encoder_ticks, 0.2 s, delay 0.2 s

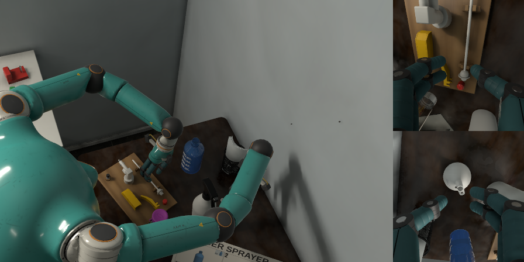R joints 85 39 -58 51 77 -90 -159, 614 -214 808, -9 1 -100, -99 -12 8, 31, tips 0 -25 146, 12 24 147, -12 24 147. L joints 84 32 -73 86 -93 87 73, 417 21 774, -26 -1 -97, 96 3 -26, 34, tips 0 26 145, 12 -25 146, -12 -25 146. Torso joints 444. Base. Camera -138 -643 2300, 42 39 -82, 78 -62 11
3010,2488,1385,2633,2925,1022,241,31,0,-25,146,12,24,147,-12,24,147,3005,2406,1215,3030,987,3041,2877,34,0,26,145,12,-25,146,-12,-25,146,444,0,0,2048

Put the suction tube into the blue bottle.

3011,2488,1384,2632,2924,1022,241,31,0,-24,146,12,23,147,-12,24,147,2999,2400,1207,3021,976,3033,2874,29,0,22,145,12,-23,146,-12,-22,146,444,0,0,2048
